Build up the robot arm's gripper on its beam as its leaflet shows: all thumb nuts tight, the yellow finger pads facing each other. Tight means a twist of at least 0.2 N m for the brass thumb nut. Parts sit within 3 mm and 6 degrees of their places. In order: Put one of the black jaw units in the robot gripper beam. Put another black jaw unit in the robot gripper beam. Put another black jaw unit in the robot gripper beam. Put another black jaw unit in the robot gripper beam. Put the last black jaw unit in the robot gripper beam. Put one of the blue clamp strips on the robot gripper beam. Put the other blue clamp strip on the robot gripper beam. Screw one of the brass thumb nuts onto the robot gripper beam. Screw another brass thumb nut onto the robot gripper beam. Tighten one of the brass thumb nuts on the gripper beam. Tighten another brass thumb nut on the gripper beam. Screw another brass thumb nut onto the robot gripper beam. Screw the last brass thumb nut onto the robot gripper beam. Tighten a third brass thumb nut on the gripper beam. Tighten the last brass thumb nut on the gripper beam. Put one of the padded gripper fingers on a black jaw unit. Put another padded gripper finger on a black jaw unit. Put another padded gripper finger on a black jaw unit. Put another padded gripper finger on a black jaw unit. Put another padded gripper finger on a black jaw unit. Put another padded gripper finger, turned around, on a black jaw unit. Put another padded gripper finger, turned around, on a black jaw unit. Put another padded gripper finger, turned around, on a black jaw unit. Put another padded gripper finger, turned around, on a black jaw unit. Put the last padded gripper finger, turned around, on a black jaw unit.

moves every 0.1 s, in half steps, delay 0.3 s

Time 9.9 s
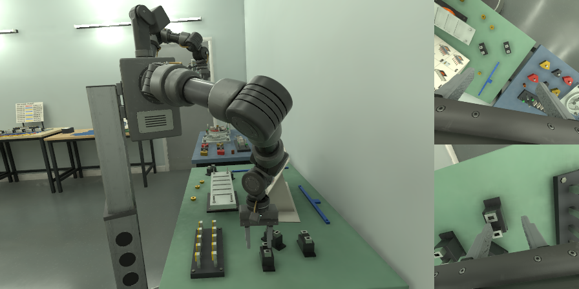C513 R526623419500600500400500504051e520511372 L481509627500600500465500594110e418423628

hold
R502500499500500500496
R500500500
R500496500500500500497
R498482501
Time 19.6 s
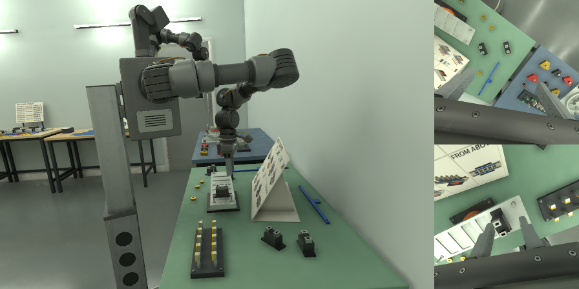C513 R512585489501600500473501404045e554489460 L481509627500600499465501594110e418423628

R592510406500564500500
R592520407500562500500
R590530408499562498500
R588542409499560498500
R587552411500558500500
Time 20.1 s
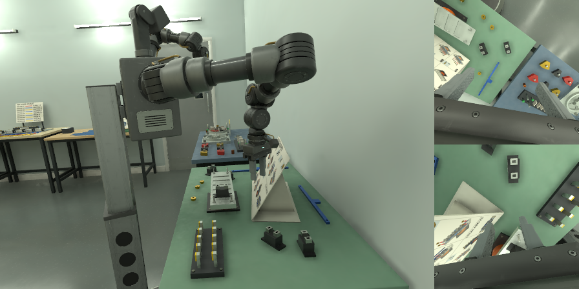C513 R536584465500600501425500434045e551486416 L481509627500600499465501594110e418423628

R581564419498554501500
R575576427499550498500
R560590441499540498500e497544497
R548598455499530498500
R528586475499518498500
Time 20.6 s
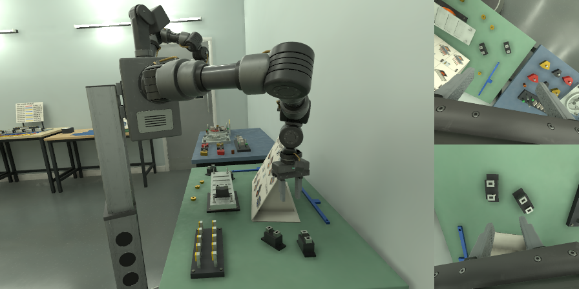C513 R558597441499600500402499480045e541494394 L481509627500600500465500594110e418423628

R512562492499508498500
R502532501
R499512504
hold
hold
